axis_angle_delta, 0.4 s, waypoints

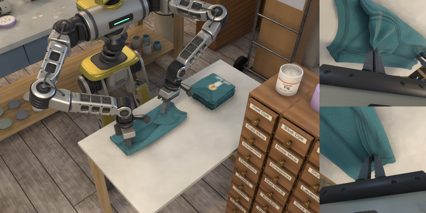R 396 -199 19, 0 0 -100, 94 -33 0, 10. L 353 23 35, -1 -34 -94, 31 -90 32, 2. Base. Camera 1236 -658 1139, -58 43 -70, 62 79 -2

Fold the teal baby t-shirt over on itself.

right position: 0.3 -0.1 -0.1; rotation: -0.17 -0.35 -0.92 0.1; gripper: 0.0
left gripper: 0.3
